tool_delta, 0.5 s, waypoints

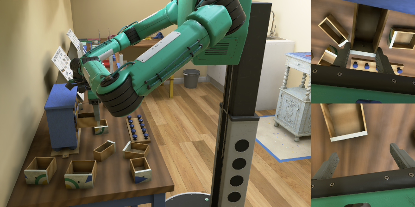R -401 552 1359, -12 97 22, 88 0 48, 107. L -238 478 1017, 4 100 2, -21 -1 98, 50. Base. Camera 625, 0 39 92, 100 -1 0

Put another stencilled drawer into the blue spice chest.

R500500500 L505500500501500499491 B500500500
